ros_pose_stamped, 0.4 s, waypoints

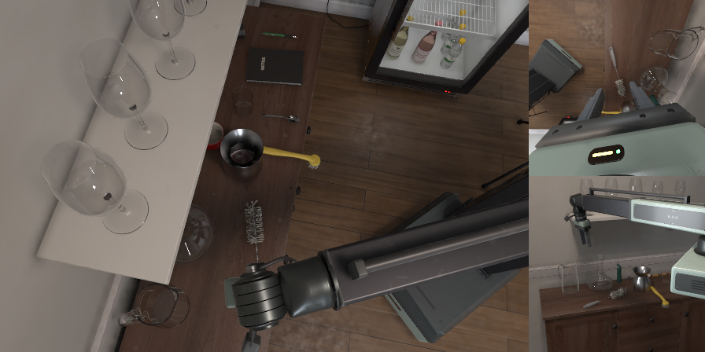R 825 -318 410, -8 -15 -99, 88 -47 0, 55. Camera 864 -255 1222, -21 -29 -93, -83 56 1
pose: {position: {x: 0.8246, y: -0.3183, z: 0.4096}, orientation: {x: 0.855, y: 0.511, z: -0.074, w: 0.043}}
gripper: {position: 0.0551}

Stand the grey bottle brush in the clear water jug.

pose: {position: {x: 0.8245, y: -0.3183, z: 0.3133}, orientation: {x: 0.855, y: 0.511, z: -0.075, w: 0.042}}
